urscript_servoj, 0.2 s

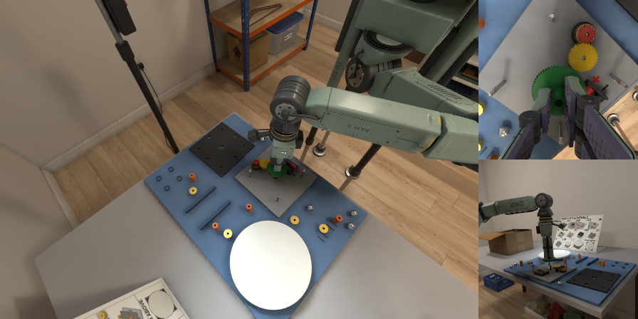R joints -61 106 77 124 69 92 -16, 601 -32 108, 0 0 -100, -76 -64 0, 13. Torso joints 556. Base. Camera 894 138 666, -34 -40 -85, -71 70 -4
servoj([-1.0596, 1.8508, 1.3368, 2.1703, 1.2079, 1.5989, -0.2785])
rq_move(227)
set_torso([0.556])
set_base([0.000, 0.000, 0.0000])

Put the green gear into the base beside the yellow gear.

servoj([-1.0599, 1.8470, 1.3441, 2.1701, 1.2150, 1.5956, -0.2760])
rq_move(237)
